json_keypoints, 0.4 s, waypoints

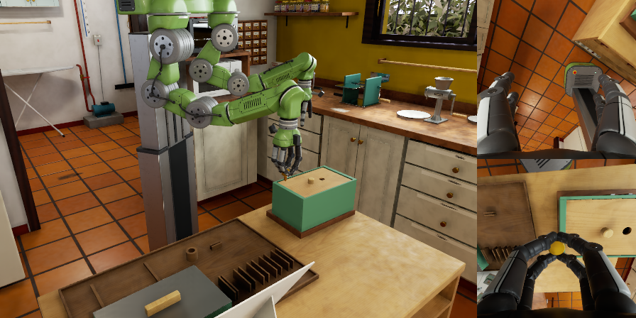R 476 -171 228, -1 -1 -100, 53 85 -1, 0, tips 19 -5 147, 18 8 147, -18 7 147, -18 -6 147. L 395 354 256, 0 0 -100, 0 -100 0, 126, tips 18 74 147, 18 -74 147, -18 -74 147, -18 74 147. Base. Camera 787 -1255 725, -38 85 -38, 92 40 -1
{"right": {"points": [477.0, -169.9, 347.8, 471.0, -179.3, 227.9, 481.5, -162.3, 227.8], "thumb": [19.2, -4.6, 146.9], "index": [18.4, 7.5, 147.0], "middle": [-18.4, 6.6, 146.7], "ring": [-18.4, -6.4, 146.8]}, "left": {"points": [394.9, 354.4, 375.6, 394.8, 281.4, 255.6, 394.9, 427.5, 255.7], "thumb": [18.4, 74.0, 146.6], "index": [18.4, -74.1, 146.5], "middle": [-18.4, -74.1, 146.5], "ring": [-18.4, 74.1, 146.5]}, "base": [0.0, 0.0, 0.000]}

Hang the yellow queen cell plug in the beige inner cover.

{"right": {"points": [564.2, -34.4, 337.7, 558.8, -43.2, 217.7, 569.5, -26.0, 217.7], "thumb": [18.0, 3.3, 143.5], "index": [18.4, -4.2, 141.8], "middle": [-18.4, -4.0, 141.9], "ring": [-18.4, 4.7, 141.9]}, "left": {"points": [395.0, 354.8, 375.5, 394.8, 281.8, 255.5, 394.8, 427.9, 255.5]}, "base": [-0.1, 0.0, 0.000]}
